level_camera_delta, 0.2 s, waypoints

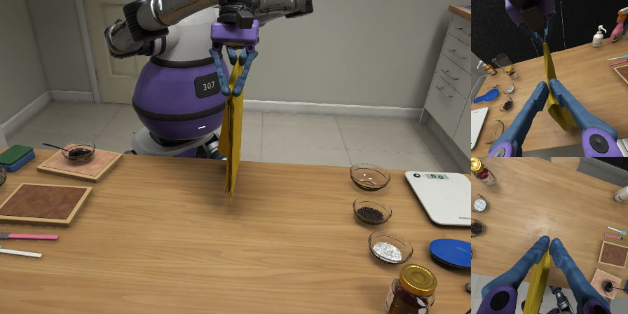R -2 277 694, -4 90 -43, -100 -1 7, 2. L 12 274 886, -7 41 -91, -100 0 7, 3. Camera 1356, 1 53 85, 100 -2 0

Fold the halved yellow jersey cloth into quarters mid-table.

R508501500497497499502 L508501500501500499502
